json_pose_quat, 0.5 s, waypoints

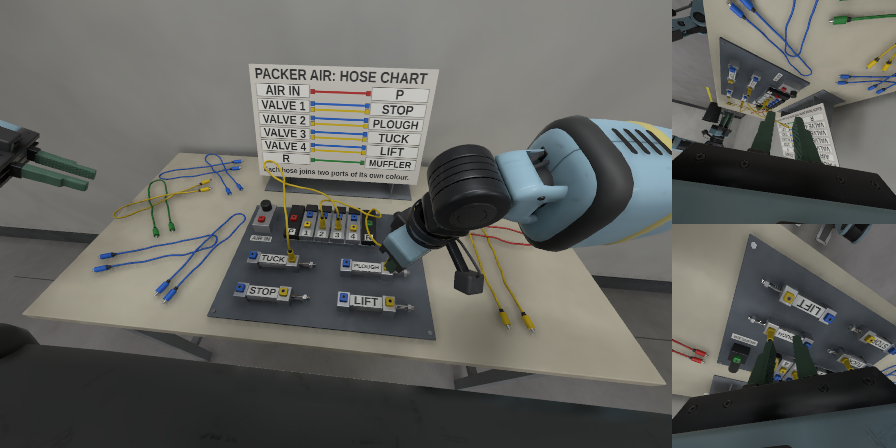R 402 -88 155, 14 12 -98, -64 77 1, 25. L 469 516 252, 25 -70 -67, 94 34 0, 25. Base. Head 5 50. Camera 175 7 522, 64 6 -76, 9 -100 0
{"right": {"position": [0.402, -0.088, 0.155], "rotation": [0.087, -0.339, 0.936, 0.035], "gripper": 0.025}, "left": {"position": [0.469, 0.516, 0.252], "rotation": [0.333, 0.527, 0.746, -0.234], "gripper": 0.025}, "base": [0.000, 0.000, 0.000], "head": [0.094, 0.870]}

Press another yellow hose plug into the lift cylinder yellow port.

{"right": {"position": [0.388, -0.224, 0.149], "rotation": [-0.142, -0.165, 0.976, -0.023]}}
